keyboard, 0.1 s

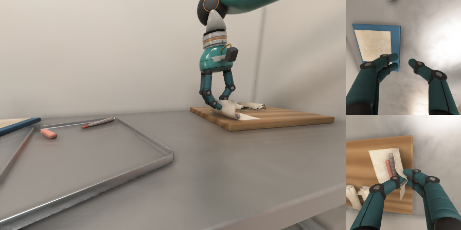R 131 48 383, 15 99 3, -96 16 -21, 0, tips 0 -3 145, 12 8 146, -12 8 146. L -420 20 204, -6 98 18, 29 19 -94, 21, tips 0 20 145, 12 -19 146, -12 -18 147. Base. Head -18 12. Camera 955, 0 21 98, 100 0 0

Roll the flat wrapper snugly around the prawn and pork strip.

R> a3 f2 l2
